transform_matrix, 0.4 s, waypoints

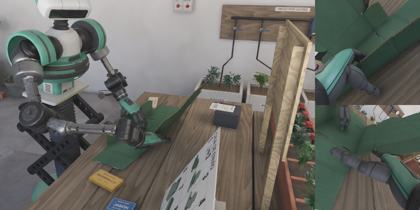R 573 -244 814, 4 16 -99, 26 95 17, 96, tips 115 31 67, 28 138 104, 3 152 103, -18 145 97, -40 123 85. L 400 -33 797, 2 0 -100, -97 22 -2, 96, tips 15 10 124, 21 -104 125, 4 -103 126, -13 -105 122, -28 -102 104. Base. Camera 907 -1038 1406, -32 86 -41, 94 35 0
right matrix: -0.965 0.260 0.043 0.573 0.264 0.951 0.164 -0.244 0.002 0.169 -0.986 0.814; gripper: 0.096; thumb: 0.115 0.031 0.067; index: 0.028 0.138 0.104; middle: 0.003 0.152 0.103; ring: -0.018 0.145 0.097; little: -0.040 0.123 0.085
left matrix: -0.221 -0.975 0.021 0.400 -0.975 0.221 0.001 -0.033 -0.006 -0.020 -1.000 0.797; gripper: 0.096; thumb: 0.015 0.010 0.124; index: 0.021 -0.104 0.125; middle: 0.004 -0.103 0.126; ring: -0.013 -0.105 0.122; little: -0.028 -0.102 0.104
base: 0.000 0.000 0.000

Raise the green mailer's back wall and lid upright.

right matrix: -0.968 0.246 0.041 0.558 0.249 0.954 0.166 -0.237 0.001 0.171 -0.985 0.813; thumb: 0.115 0.029 0.067; index: 0.028 0.142 0.100; middle: 0.004 0.154 0.102
left matrix: -0.226 -0.974 -0.013 0.397 -0.974 0.226 0.006 -0.033 -0.003 0.014 -1.000 0.790; thumb: 0.015 0.010 0.123; middle: 0.005 -0.097 0.128; ring: -0.013 -0.105 0.121; little: -0.028 -0.103 0.103
base: 0.000 0.000 0.001
